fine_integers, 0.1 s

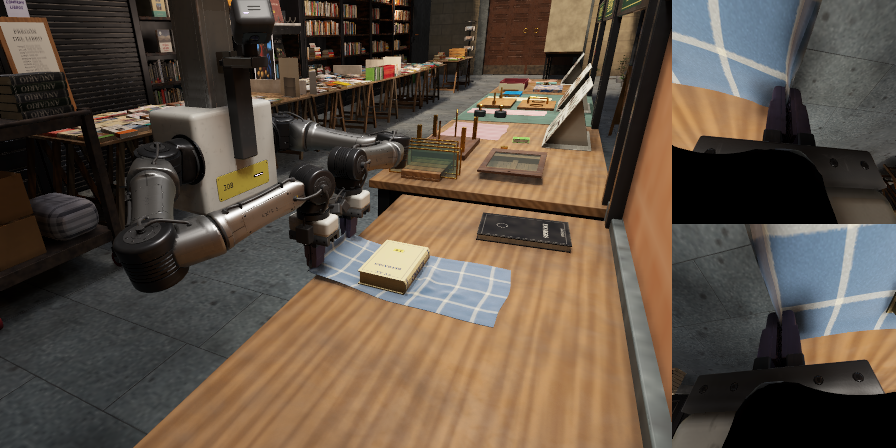R 457 -181 29, 0 -1 -100, 100 7 0, 3. L 445 -17 28, 0 0 -100, -100 -7 0, 3. Camera 949 -854 472, -50 77 -40, 85 53 -3
45739,-18146,2855,21386,22980,-81,250,44513,-1698,2839,22970,-21411,-13,294

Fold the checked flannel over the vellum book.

45459,-18189,2755,21402,22959,-113,0,44153,-1687,2839,22955,-21422,-52,551
